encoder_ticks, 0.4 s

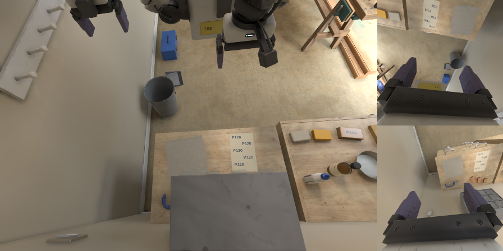R joints -9 136 33 93 137 -103 26, 400 -367 716, 0 0 -100, 0 100 0, 94. L joints 135 3 -113 61 138 -98 52, 527 -12 679, 0 0 -100, 0 -100 0, 94. Torso joints 527. Base. Camera 852 -114 1019, -40 -9 -91, 2 99 -11
1947,3590,2427,3104,3609,882,2343,94,3587,2083,766,2737,3616,931,2636,94,527,0,0,2048

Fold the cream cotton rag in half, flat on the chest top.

1947,3593,2429,3098,3611,878,2341,94,3588,2080,767,2730,3617,926,2634,94,485,0,0,2048
